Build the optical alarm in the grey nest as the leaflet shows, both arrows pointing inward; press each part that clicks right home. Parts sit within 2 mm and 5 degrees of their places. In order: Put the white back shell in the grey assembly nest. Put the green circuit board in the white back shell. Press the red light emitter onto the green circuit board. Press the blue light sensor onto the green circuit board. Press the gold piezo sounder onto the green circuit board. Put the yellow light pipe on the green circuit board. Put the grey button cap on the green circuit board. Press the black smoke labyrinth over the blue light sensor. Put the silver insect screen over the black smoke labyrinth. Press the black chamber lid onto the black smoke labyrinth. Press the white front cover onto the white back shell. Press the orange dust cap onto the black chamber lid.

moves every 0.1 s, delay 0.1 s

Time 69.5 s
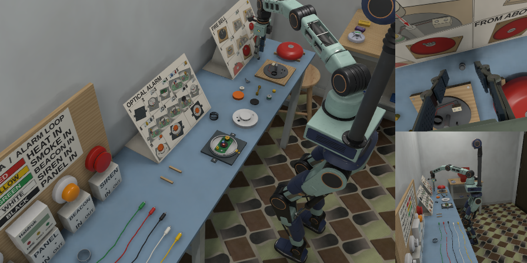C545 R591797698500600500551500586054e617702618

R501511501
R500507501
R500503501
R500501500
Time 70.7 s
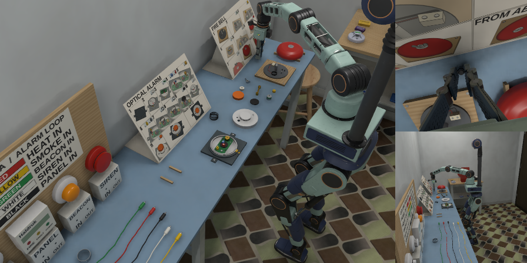C545 R592802698500600500551500586015e617705619

R500499500
R500493500
R500487499
R499485499
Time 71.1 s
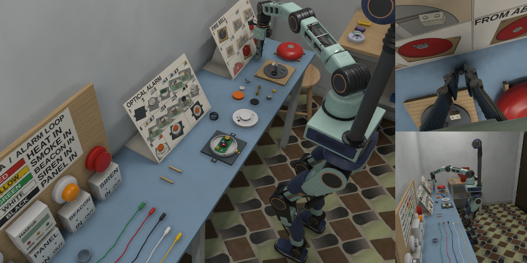C545 R592801698500600500551500586014e617705618

R499488500
R500493500
hold
hold
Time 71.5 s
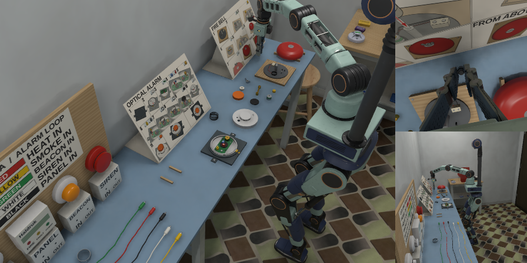C545 R592796698500600500551500586014e617701618

hold
R501491495
R502480489
R503468481
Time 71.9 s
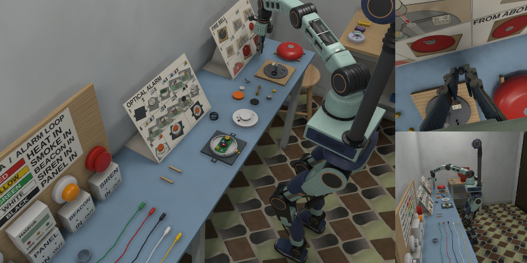C545 R592792696500600501551499586014e617694616

R504465471
R503473457
R501487445
R495497440
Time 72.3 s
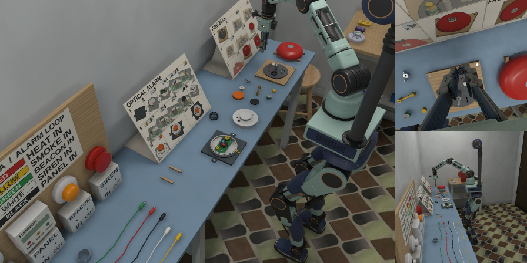C545 R593781681500600501551499586014e618676607

R490499438
R484499440
R480500443
R478501442
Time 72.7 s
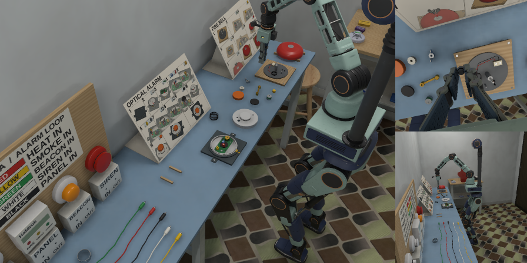C545 R588780655500600501551499586014e616658592

R476500440
R475499441
R475500443499501500500
R475501442
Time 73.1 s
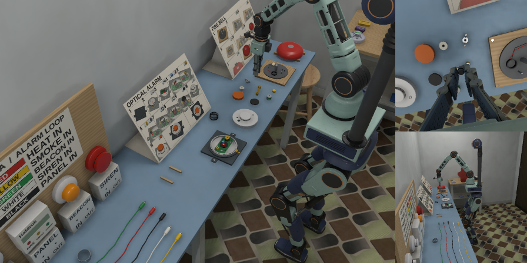C545 R577780629500600501551499586014e612650578

R475501441
R474500443e490492470
R473499443
R473499443
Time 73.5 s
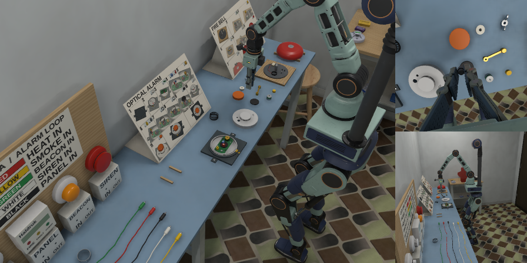C545 R566781604500600501552499586014e609645565

R475500443
R476500443
R476500442
R476500441
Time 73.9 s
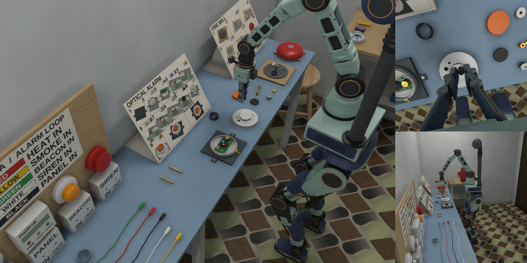C545 R555780578500600501552499586014e605644553

R476501443
R475501443
R475501445
R476504444
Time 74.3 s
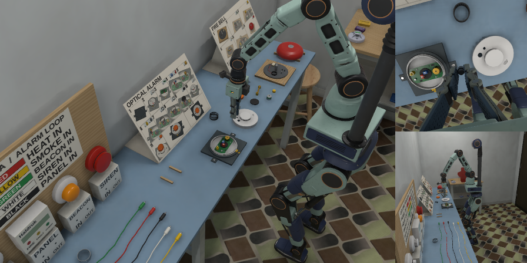C545 R544781553500600501552499586014e601645542

R478509447
R480514453
R483516461
R487516470499501501500
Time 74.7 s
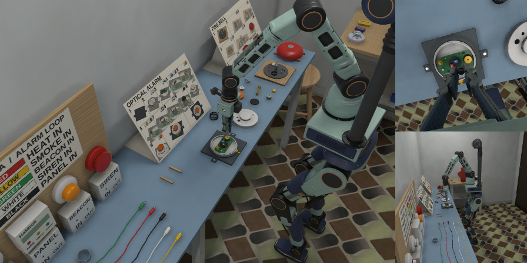C545 R535785531501600501552499586014e594649531

R491513478
R494509486
R496506491
R498504496500500500500
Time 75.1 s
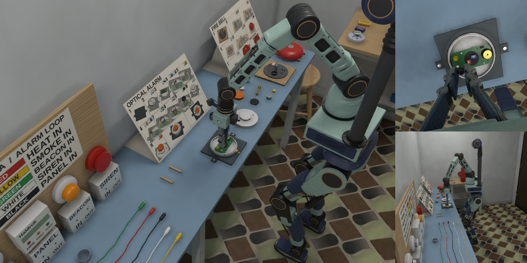C545 R531790523500600500552500585014e589654526

R498502497
R498501498
R499501498
R500501499
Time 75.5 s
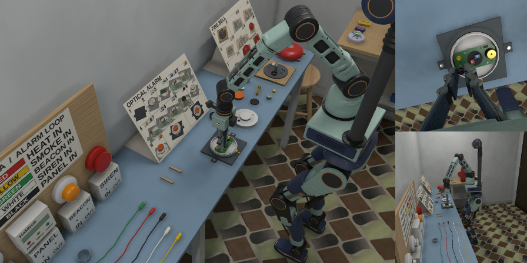C545 R530791521500600500553500585014e588655525

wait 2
R500501500
R500503500
R500505500
R500506501
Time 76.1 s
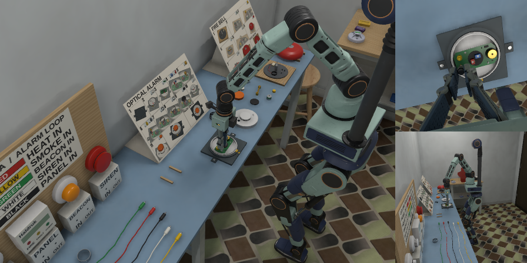C545 R530792521500600500552500585014e587656525

R500505501
R500505500
R500505500
R500504500
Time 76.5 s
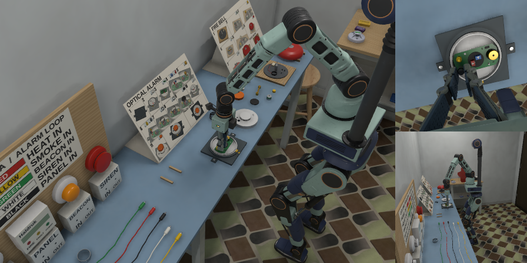C545 R530795521500600500552500585014e586657525

R500504500
R500504499
R500504499
R499504500
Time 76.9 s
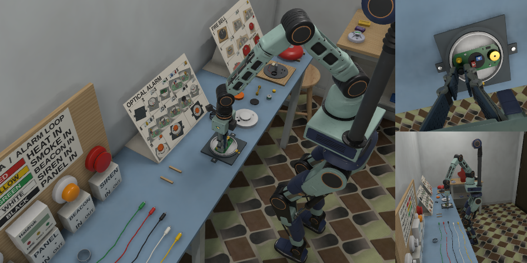C545 R530796521500600500552500585014e585658525

R499503500
hold
hold
hold
